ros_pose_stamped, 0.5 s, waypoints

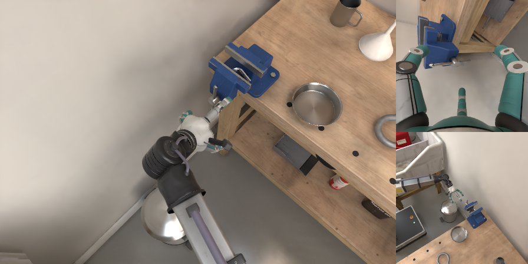R 713 -387 974, 14 -78 -61, 12 63 -77, 131, tips 0 -74 147, 64 37 147, -64 37 147. Camera 488 -111 1697, 29 -28 -91, -72 -69 -1
pose: {position: {x: 0.7126, y: -0.3874, z: 0.9740}, orientation: {x: 0.025, y: 0.898, z: -0.430, w: 0.088}}
gripper: {position: 0.1312}
thumb: {thumb_x: 0.0000, thumb_y: -0.0737, thumb_z: 0.1468}
index: {index_x: 0.0636, index_y: 0.0369, index_z: 0.1471}
middle: {middle_x: -0.0637, middle_y: 0.0369, middle_z: 0.1471}

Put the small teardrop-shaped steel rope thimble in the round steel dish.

pose: {position: {x: 0.6617, y: -0.4240, z: 0.9692}, orientation: {x: 0.078, y: 0.901, z: -0.348, w: 0.246}}
gripper: {position: 0.0975}
thumb: {thumb_x: 0.0000, thumb_y: -0.0597, thumb_z: 0.1470}
index: {index_x: 0.0465, index_y: 0.0262, index_z: 0.1470}
middle: {middle_x: -0.0465, middle_y: 0.0262, middle_z: 0.1470}
